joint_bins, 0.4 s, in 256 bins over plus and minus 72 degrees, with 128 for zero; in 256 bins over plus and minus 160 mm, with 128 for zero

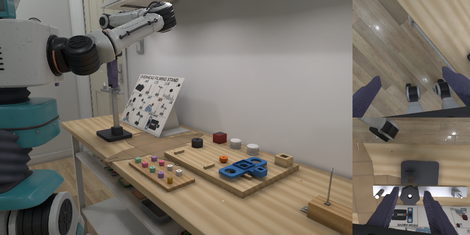R joints -49 127 64 109 115 -91 -65, 410 -257 248, 0 0 -100, 90 44 0, 51. L joints 90 17 -64 78 84 -115 59, 508 92 247, 0 0 -100, 0 -100 0, 128. Torso joints 304. Base. Camera -729 -469 359, 97 -5 -23, -6 -100 -1

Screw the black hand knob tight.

128 128 128 129 128 128 67 22 128 128 128 128 128 128 128 255 128 128 128 128
